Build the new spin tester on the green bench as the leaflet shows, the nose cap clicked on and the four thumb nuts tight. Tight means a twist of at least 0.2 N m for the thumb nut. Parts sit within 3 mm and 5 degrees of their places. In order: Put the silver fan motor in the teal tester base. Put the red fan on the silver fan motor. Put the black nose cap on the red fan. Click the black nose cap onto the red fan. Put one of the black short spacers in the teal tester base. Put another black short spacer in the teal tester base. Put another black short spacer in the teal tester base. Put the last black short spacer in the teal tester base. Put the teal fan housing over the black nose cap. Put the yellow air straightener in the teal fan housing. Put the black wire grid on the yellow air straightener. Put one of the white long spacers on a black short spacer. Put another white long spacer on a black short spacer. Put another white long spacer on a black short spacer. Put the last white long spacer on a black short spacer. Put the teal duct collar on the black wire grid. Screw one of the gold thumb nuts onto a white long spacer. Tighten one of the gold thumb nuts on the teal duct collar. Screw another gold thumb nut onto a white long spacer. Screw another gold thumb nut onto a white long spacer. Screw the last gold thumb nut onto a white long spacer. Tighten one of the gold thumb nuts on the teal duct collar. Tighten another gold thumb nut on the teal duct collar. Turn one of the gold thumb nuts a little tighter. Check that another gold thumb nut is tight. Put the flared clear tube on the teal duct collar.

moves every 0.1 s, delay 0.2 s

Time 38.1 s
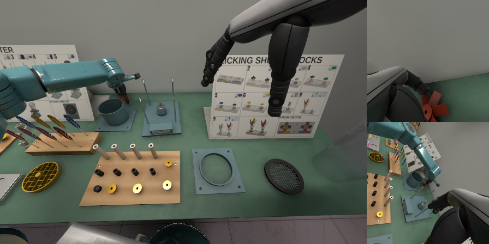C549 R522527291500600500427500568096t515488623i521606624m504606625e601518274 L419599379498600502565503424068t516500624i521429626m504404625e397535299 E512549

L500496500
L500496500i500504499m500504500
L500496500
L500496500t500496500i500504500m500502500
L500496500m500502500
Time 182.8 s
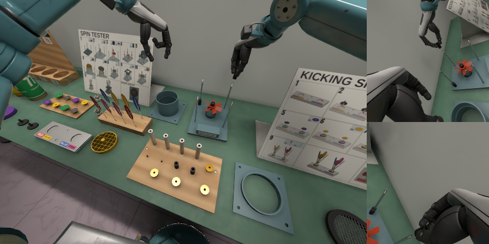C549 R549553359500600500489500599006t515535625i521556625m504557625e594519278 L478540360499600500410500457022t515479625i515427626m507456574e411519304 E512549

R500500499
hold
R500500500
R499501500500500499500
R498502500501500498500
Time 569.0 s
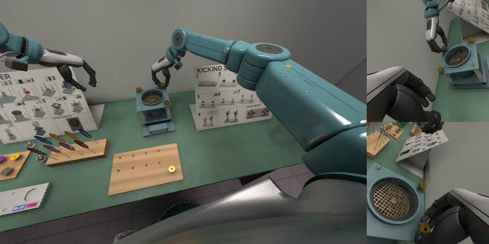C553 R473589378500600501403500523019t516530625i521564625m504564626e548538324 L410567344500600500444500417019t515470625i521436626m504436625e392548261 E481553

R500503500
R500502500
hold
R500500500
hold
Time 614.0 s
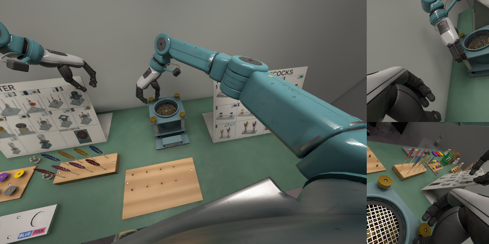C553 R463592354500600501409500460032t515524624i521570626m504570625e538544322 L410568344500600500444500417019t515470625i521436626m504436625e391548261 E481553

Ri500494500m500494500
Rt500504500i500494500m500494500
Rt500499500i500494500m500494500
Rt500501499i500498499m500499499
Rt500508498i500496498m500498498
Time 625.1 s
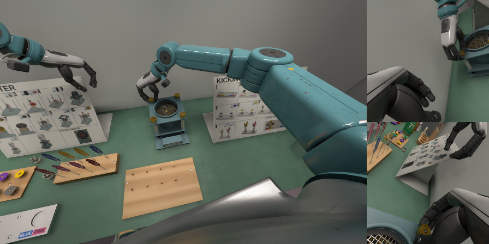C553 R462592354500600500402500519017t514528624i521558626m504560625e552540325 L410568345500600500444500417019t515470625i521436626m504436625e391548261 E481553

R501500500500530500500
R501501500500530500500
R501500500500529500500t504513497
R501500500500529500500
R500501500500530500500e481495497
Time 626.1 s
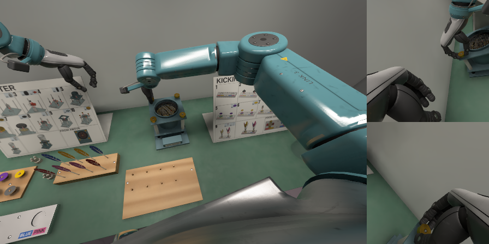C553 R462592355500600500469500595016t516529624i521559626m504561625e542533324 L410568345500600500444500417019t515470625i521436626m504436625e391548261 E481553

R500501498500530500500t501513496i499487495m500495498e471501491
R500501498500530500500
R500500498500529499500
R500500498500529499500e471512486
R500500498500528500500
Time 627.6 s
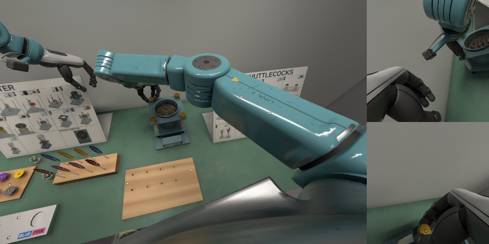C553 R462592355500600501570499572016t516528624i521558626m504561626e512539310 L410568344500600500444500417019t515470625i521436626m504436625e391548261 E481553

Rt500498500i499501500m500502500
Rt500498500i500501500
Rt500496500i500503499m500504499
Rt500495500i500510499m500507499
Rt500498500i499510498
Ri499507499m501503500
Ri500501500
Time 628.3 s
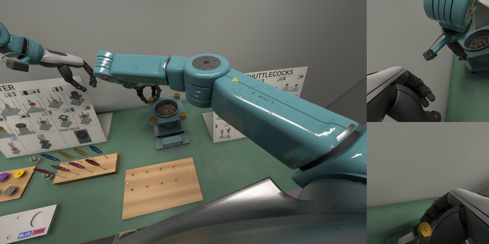C553 R462592354500600500569500572028t515524624i522565625m503567625e512539310 L410568344500600500444500417019t515470625i521436626m504436625e391548261 E481553

Ri500498501
hold
hold
hold
R500498500500497500500
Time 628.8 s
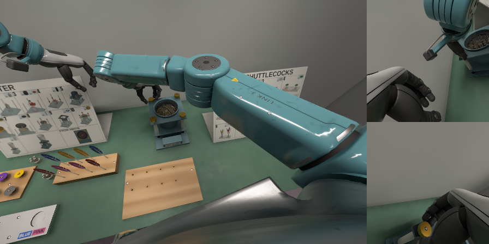C553 R462592354500600500569500572032t515523624i521570625m504570625e512539310 L410568344500600500444500417019t515470625i521436626m504436625e391548261 E481553

R500496500500494500500
R500496500500489500500
R499496500500482500500
R500498500500471500500
R500499500500461500500e541492521
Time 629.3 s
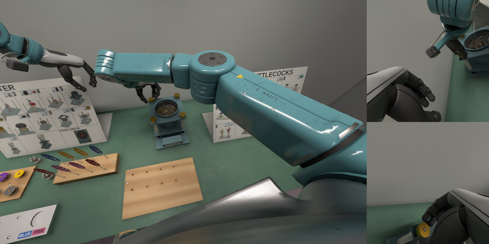C553 R462591354501600500560499580032t515523624i521570625m504570625e515538312 L410568344500600500444500417019t515470625i521436626m504436625e391548261 E481553

R501500499499456500500
R500500499499455500500
R500500499499455500500
R500500499499455500500e539498509
R500500499500455501500
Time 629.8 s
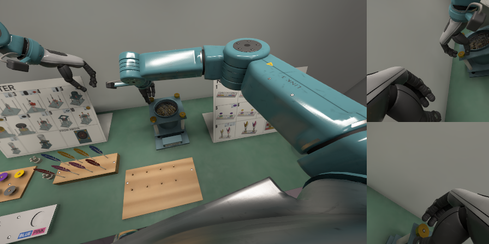C553 R462591354501600501491500600032t515523624i521570625m504570625e534535322 L410568344500600500444500417019t515470625i521436626m504436625e391548261 E481553

R501500499500455501500
R501501500499455500500
R500500501499456500500
R500499501499457501500
R501500501499458501500
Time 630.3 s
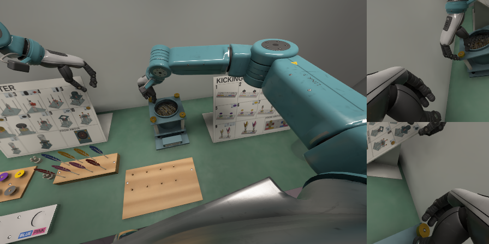C553 R462591354501600501421500561032t515523624i521570625m504570625e551536325 L410568345500600500444500417019t515470625i521436626m504436625e391548261 E481553

R501500501500458500500
R500501500500458500500
R500501500500464500500
R500502500500473500500
R501502500501481500500
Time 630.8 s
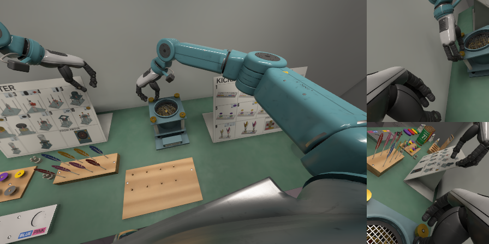C553 R462591354500600500400500490032t515523624i521570625m504570625e549543324 L410568345500600500444500417019t515470625i521436626m504436625e391548261 E481553

R501502499501486500500
R500503500500490500500
R500503500500493499500
R500502500500496499500
hold
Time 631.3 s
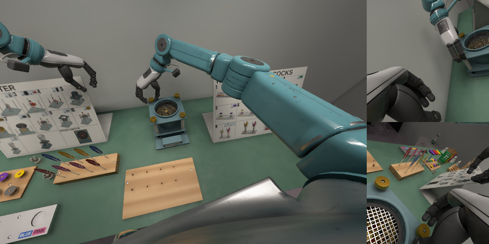C553 R462592354500600500408500462032t515523624i521570625m504570625e539544322 L410568345500600500444500417019t515470625i521436626m504436625e391548261 E481553

hold
Ri500499500m500499500
Rt500503500i500495500m500495500
hold
Rt500503500i500495500m500495500
Rt500503500i500495500m500495500
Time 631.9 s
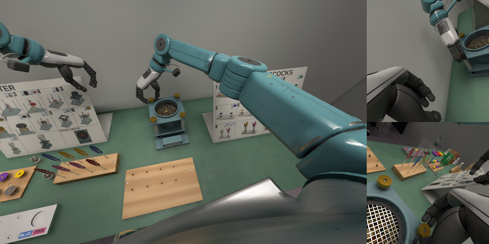C553 R462592354500600500409500460027t516525624i521567625m504567625e537544322 L410568345500600500444500417019t515470625i521436626m504436625e391548261 E481553

Ri500495500m500495500
Rt499498500m500495500
Rt500503500i500497499m500499500
Rt501510498i500494498m500498499
Rt501516496i500491497m500497498
Rt501515496
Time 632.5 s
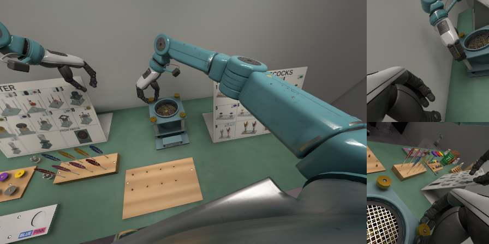C553 R462592354500600500409500460021t515526624i521562626m504562626e537544322 L410568345500600500444500417019t515470625i521436626m504436625e391548261 E481553

Rt501515496i499489496m500494497
R500500500500501500500t501510498i499492498m500495499
R500500500500504500500e507497502
R500500500500509500500
R500501501500514500500t502512497m500496498
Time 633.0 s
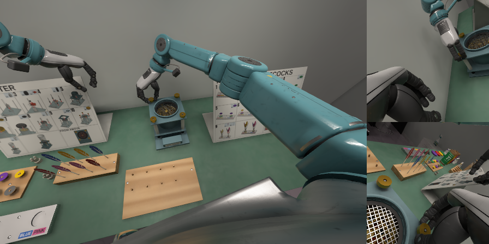C553 R462592354500600500408500461018t515528624i521561626m504561625e538544322 L410568345500600500444500417019t515470625i521436626m504436625e391548261 E481553

R500501500500519500500i499492497
R500501500500524500500
R499501500500527501500t501513497i499491497
R499501500500529501500t502514496i499490497m501495498
R499500500500529500500t502516496e514486502
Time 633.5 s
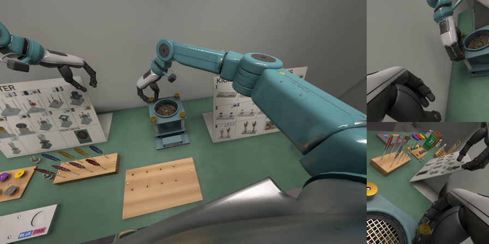C553 R462592354501600500401501488018t515528624i521561625m503561625e547543324 L410568345500600500444500417019t515470625i521436626m504436625e391548261 E481553

R499500500500529500500
R500501500500529500500
R500500500500529501500
R499500500500530501500
R499500500499530500500
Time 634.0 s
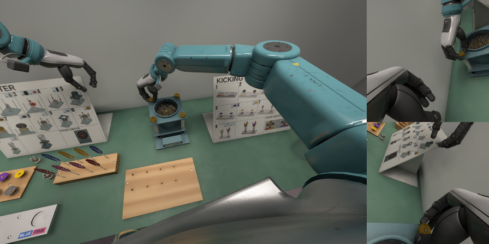C553 R462592354501600501410500544017t515529624i521561626m504562625e553537325 L410568345500600500444500417019t515470625i521436626m504436625e391548261 E481553

R499500500499529500500e487494499
R499501500500529500500
R499501500500529500500
R500501500500530500500
R500501500500530500500
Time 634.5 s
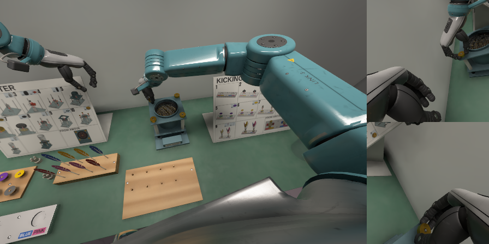C553 R462592354501600501445500583017t515529624i521561626m504562625e548534325 L410568345500600500444500417019t515470625i521436626m504436625e391548261 E481553

R499501499500529500500e476498495
R499501499500529500500
R499500500499529500500
R499501500499529500500
R500501499500530500500
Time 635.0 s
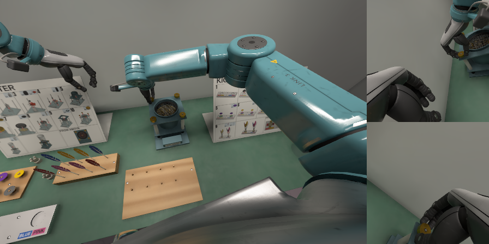C553 R462592354500600501495499600017t515529624i521561626m504562625e537534322 L410568344500600500444500417019t515470625i521436626m504436625e391548261 E481553

R499500499500530500500
R499501499499529500500
R499501499499528500500
R499501499500524500500
R499501499500520500500
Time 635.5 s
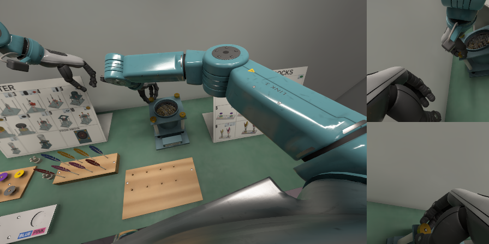C553 R462592355500600501546499589017t515529624i521561626m504562626e523537317 L410568344500600500444500417019t515470625i521436626m504436625e391548261 E481553

R499501499499515500500t502514496i499489496m501493497
R499501499499510500500
hold
hold
Rt503513497i499491497
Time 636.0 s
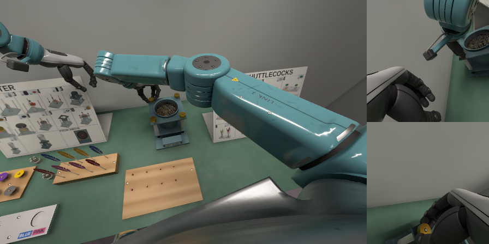C553 R462592355501600501569499572017t515529624i521561626m504562626e512539310 L410568344500600500444500417019t515470625i521436626m504436625e391548261 E481553

Rt501506499i500496499m500497499
Rt500499500i500501500m500501500
hold
Rt500498500i500501500m500502500
Rt500498500i500501500m500502500
Rt500496500i500503500m500503500
R500501499t500496500i499508499m500506499
Rt500498500i499508499
Ri500504499m500503499
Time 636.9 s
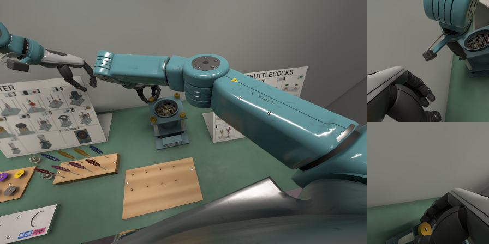C553 R462592355500600500569499572025t515526624i521565626m504566626e512539309 L410568344500600500444500417019t515470625i521436626m504436625e391548261 E481553

Rm500500501
Ri500498500m500499500
Rm500499500
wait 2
R500498500500498500500
R500496500500494500500
R500496500500488500500
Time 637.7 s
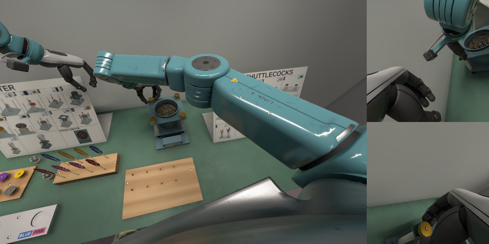C553 R462593354500600500569499572031t515524624i521570625m504570625e512539309 L410568344500600500444500417019t515470625i521436626m504436625e391548261 E481553

R500496500500482500500
R500498500500471500500
R500499500500461500500
R501500499499456500500
R500500499499455500500
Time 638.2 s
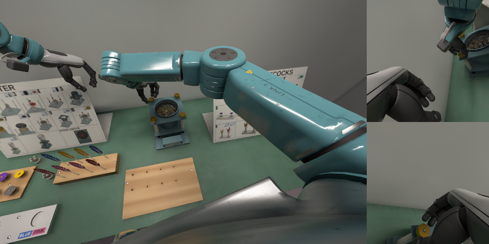C553 R462591354501600501539499592031t515524624i521569625m504570625e521537316 L410568344500600500444500417019t515470625i521436626m504436625e391548261 E481553

R500500499499455500500e541497512
R500500499499455500500
R500500499499455501500
R500500500499456501500e531502505
R501500500500456500500
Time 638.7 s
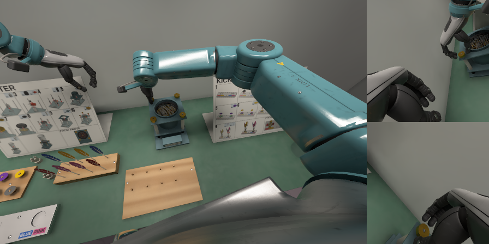C553 R462591354501600500459500591031t515524624i521569625m504570625e543536324 L410568345500600500444500417019t515470625i521436626m504436625e391548261 E481553

R501500500500455500500
R501499501499456501500
R500499501499457501500
R500500501499457500500
R500501500500457500500
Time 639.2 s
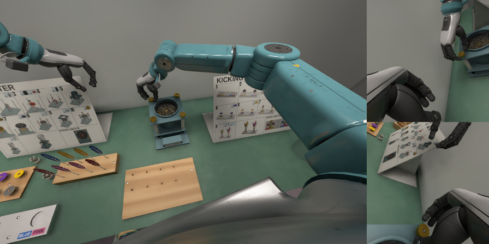C553 R462590354501600501406500533031t515524624i521569625m504570625e554538325 L410568344500600500444500417019t515470625i521436626m504436625e391548261 E481553

R501501500500465500500
R501502500500474500500
R500502500500481500500
R500503500500486500500
R500503500501490500500
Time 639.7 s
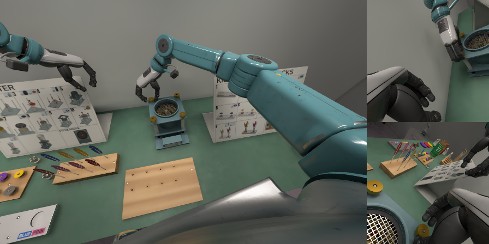C553 R462591354500600500404500472031t515524624i521569625m504570625e544544323 L410568344500600500444500417019t515470625i521436626m504436625e391548261 E481553

R500503500501494500500
R500501500500497500500
hold
hold
Rt500501500m500499500
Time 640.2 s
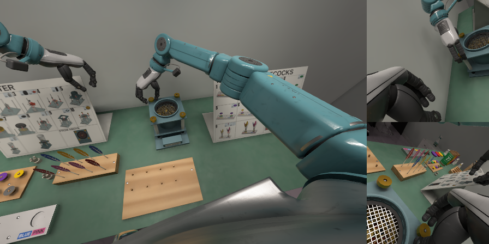C553 R462592354500600500409500459031t515524624i521569625m504570625e538544322 L410568344500600500444500417019t515470625i521436626m504436625e391548261 E481553

Rt500505500i500496500m500495500
hold
Rt500505500i500496500m500495500
Rt500499500i500496500m500495500
Ri500496500m500495500
Ri500496500m500495500
Ri500496500m500501500
